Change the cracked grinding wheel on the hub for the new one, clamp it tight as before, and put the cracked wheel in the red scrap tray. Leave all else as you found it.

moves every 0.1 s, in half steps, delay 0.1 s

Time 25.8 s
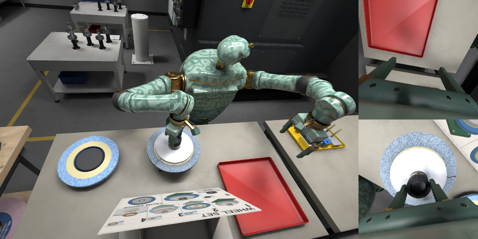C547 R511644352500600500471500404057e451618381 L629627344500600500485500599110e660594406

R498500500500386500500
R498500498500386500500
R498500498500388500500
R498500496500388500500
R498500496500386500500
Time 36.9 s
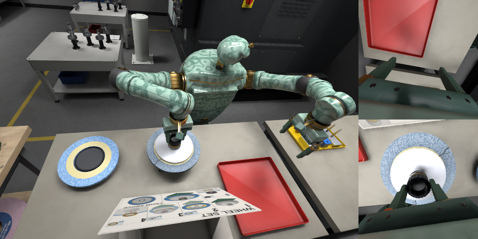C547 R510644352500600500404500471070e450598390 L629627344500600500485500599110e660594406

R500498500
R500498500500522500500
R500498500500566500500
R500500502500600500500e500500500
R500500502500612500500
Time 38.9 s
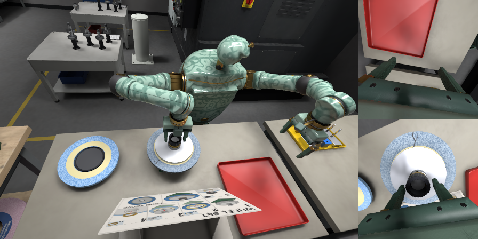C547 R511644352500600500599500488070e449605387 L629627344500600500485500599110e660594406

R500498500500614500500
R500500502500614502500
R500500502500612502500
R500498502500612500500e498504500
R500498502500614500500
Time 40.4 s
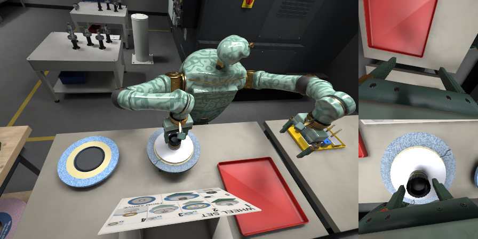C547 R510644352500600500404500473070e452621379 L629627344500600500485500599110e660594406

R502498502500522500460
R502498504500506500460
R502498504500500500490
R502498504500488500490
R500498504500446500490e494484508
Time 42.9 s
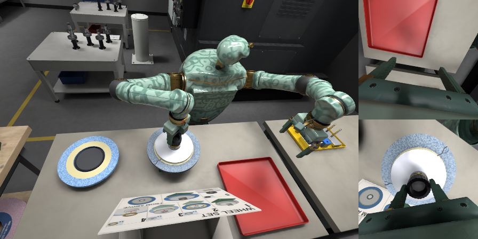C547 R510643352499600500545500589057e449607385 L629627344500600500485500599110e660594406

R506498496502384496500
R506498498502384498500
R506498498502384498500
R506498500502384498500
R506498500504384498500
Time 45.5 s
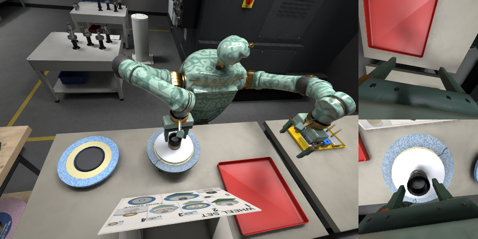C547 R511641352500600500404500472070e453587395 L629627344500600500485500599110e660594406

R500512502500500500460
R500512502500500500460e494512494
R498504500500500500460
R500504502500500500490
R500504502500500500490
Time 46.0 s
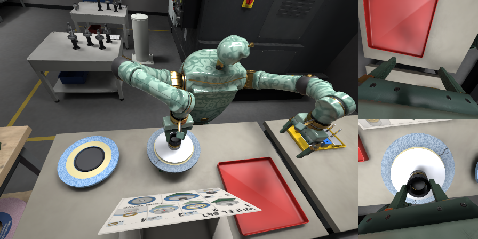C547 R510642352499600500404499472057e453588394 L629627344500600500485500599110e660594406

R500498502500500500490
R500492502
R500488502
hold
hold
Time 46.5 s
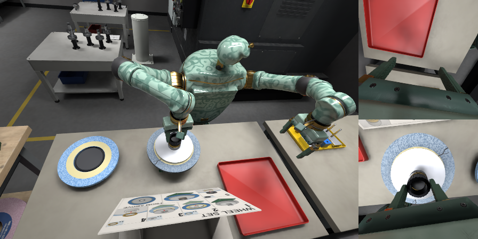C547 R510642352499600500404499472057e453588395 L629627343500600501485499599110e660594406

hold
hold
hold
hold
hold
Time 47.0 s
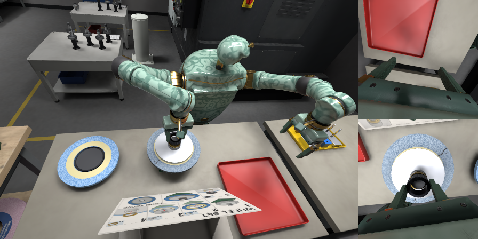C547 R510641352499600500404499472057e453588395 L629627343500600501485499599110e660594406

R514484504500516500500e506502490
R534472507500532500500e515506479
R564484512500538500500e529510459
R590504515500538498500e548510446
R601514518500538498500
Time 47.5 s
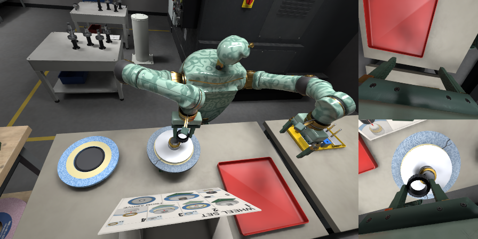C547 R523639354499600500400499498057e460589387 L629627344500600500485500599110e660594406

R603518520500538498500
R603516522500538498500
R603516522500538498500
R603516520498538498500
R603518520498538498500
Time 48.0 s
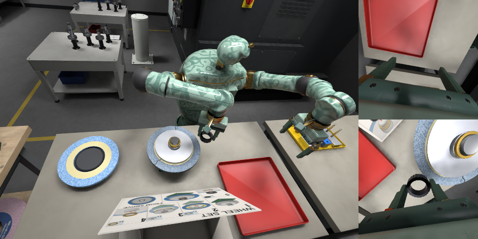C547 R551644359499600500406499534057e481588375 L629627343500600500485500599110e660594406

R603516522500538498500
R603516522500538498500e597498483
R603516520500540498500
R603518520498540498500
R603518520498538498500
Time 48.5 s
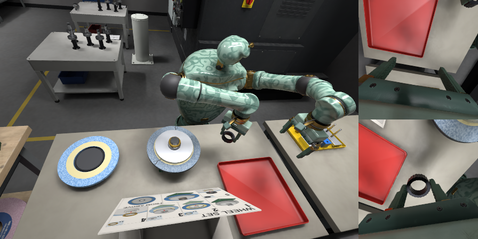C547 R579649365499600501425499566057e508589371 L629627344500600500485500599110e660594406

R601520518498538498500
R593534517500538498500
R583552517500538500500
R558574512498538500500
R532590507498538498500
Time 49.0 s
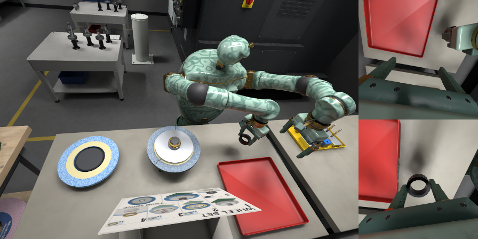C547 R602661369499600501453499588057e531597372 L629627344500600500485500599110e660594406

R512586502498538498500
R502572500500536500500
R498552500500522500500
R498534502
R498518502
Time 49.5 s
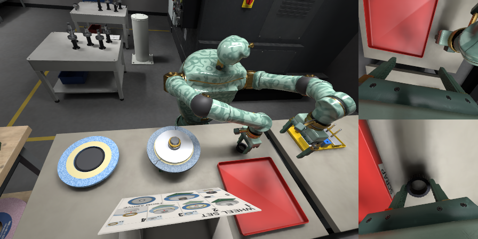C547 R604679369500600501476499597057e534607369 L629627343500600500485500599110e660594406

R498508502
hold
hold
R498510502500500500526
hold
hold
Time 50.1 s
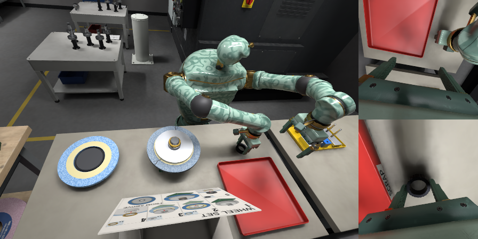C547 R604680369500600501476499597078e534608368 L629627344500600500485500599110e660594406

hold
R500482502
R500458500
R498432498
R494410498500502500500
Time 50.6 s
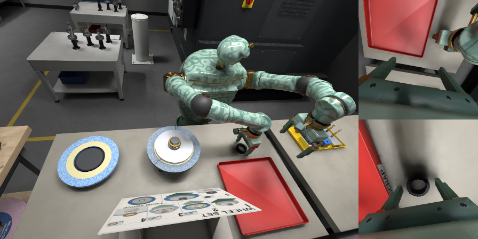C547 R604675369500600501476499597083e533603370 L629627343500600500485500599110e660594406

R478402497
R458408495500502500500
R436426490500504500500
R416446485
R404464485500502502500
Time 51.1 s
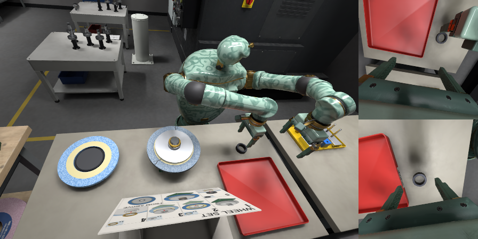C547 R593652367501600500479500598083e518590371 L629627344500600500485500599110e660594406

R399476482500502502500
R397480482
R397482482502502502500
R397482482
R397482482500502502500
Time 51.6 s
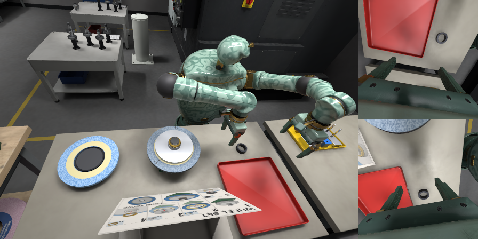C547 R566645362501600500480500598083e492587373 L629627344500600500485500599110e660594406

R394484484500504502500e411494531
R394482484
R397482482500502502500
R397482482500502502500
R397482482
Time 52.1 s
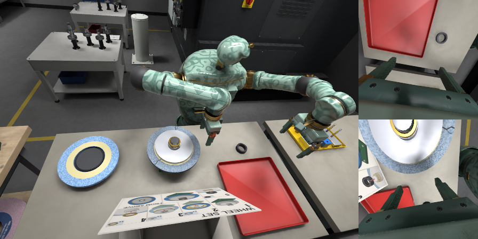C547 R538640357501600500482500598083e467588382 L629627344500600500485500599110e660594406

R397482482500502502500e431524536
R400496485e437540526
R408518485502504504500e441548522
R434542490
R468558495500502502500
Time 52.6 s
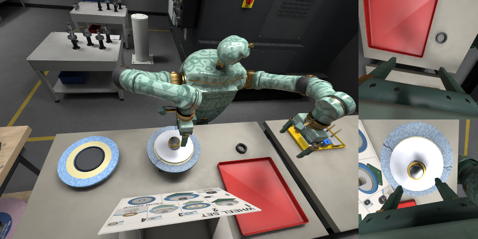C547 R513640352501600500484500599083e451598389 L629627344500600500485500599110e660594406

R492558500
R500544502
R500528502
R498512502
R498504502
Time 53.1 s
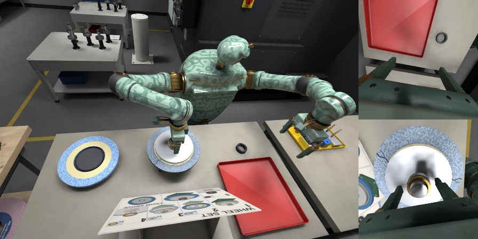C547 R511652352500600500485500599083e449604388 L629627344500600500485500599110e660594406

hold
hold
R500498500500500500460
R500498500500500500460
R500498502500500500460
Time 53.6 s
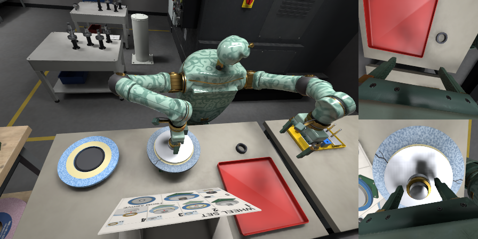C547 R510653352500600501485499599058e448604388 L629627344500600500485500599110e660594406

R502498500500500500490
R502498500500500500490
R500498500500500500490
hold
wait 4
R502474500
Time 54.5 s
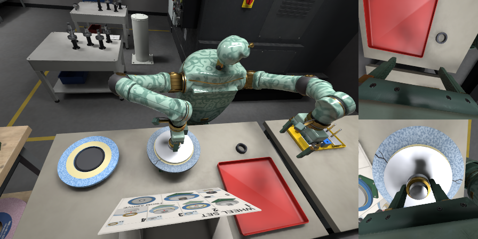C547 R510653352500600500485500599058e448604388 L629627344500600500485500599110e660594406

R502448500
R502426500498500500500
R504420500
R516418505
R532426511e526472491
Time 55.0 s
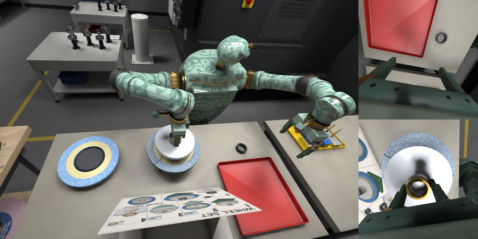C547 R511638352500600501485499599058e452596389 L629627343500600500485500599110e660594406

R557458522e535482477
R579494531e543484469
R589510535e551488464
R591514537e555492462
R591516537e559494462
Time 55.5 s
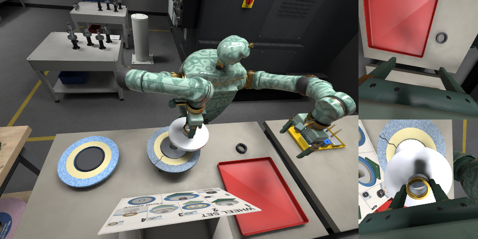C547 R529634359500600500485500599058e464593381 L629627343500600501485499599110e660594406

R591516535e565492464
R591516535e571496464
R591518537e575496469
R587528535e575502471
R579538533e571510472
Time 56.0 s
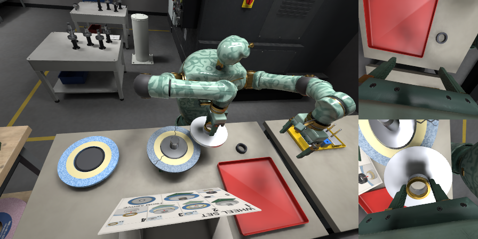C547 R554640368499600500485500599058e484592372 L629627343500600501485499599110e660594406

R559558526e557526472
R537576517e537538473
R518588509e519550473
R506590504e507548478
R500584504
